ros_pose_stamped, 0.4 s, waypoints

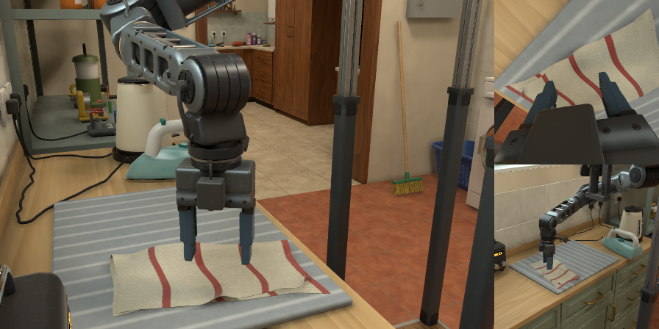R 630 282 73, 0 0 -100, 88 -48 0, 66. Camera 794 808 370, -35 -89 -30, -93 37 0
pose: {position: {x: 0.6301, y: 0.2818, z: 0.0730}, orientation: {x: 0.860, y: 0.510, z: 0.001, w: 0.001}}
gripper: {position: 0.0662}

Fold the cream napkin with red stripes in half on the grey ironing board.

pose: {position: {x: 0.5854, y: 0.2918, z: 0.0736}, orientation: {x: 0.925, y: 0.379, z: 0.000, w: 0.001}}
gripper: {position: 0.0562}
